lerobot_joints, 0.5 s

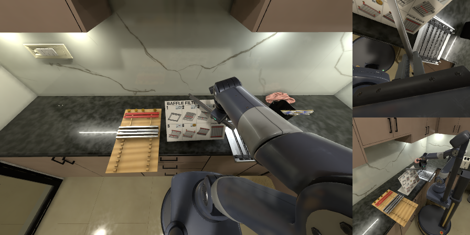R joints 1 -7 113 -19 60 -33, 357 -66 350, 25 -29 -92, 59 -71 38, 11. Torso joints 575. Base. Head 0 52. Camera 15 153 787, 62 0 -78, 0 -100 0
{"j1.pos": 0.6, "j2.pos": -6.7, "j3.pos": 113.2, "j4.pos": -19.3, "j5.pos": 59.7, "j6.pos": -32.7, "grip.pos": 10, "t1.pos": 575.3, "forward.pos": 0.0, "left.pos": 0.0, "turn_left.pos": 0.0, "pan.pos": 0.0, "tilt.pos": 51.5}

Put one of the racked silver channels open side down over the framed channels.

{"j1.pos": 18.6, "j2.pos": -0.6, "j3.pos": 110.6, "j4.pos": -30.8, "j5.pos": 53.4, "j6.pos": -23.5, "grip.pos": 0, "t1.pos": 575.3, "forward.pos": 0.1, "left.pos": 0.0, "turn_left.pos": 0.0, "pan.pos": 0.0, "tilt.pos": 51.5}
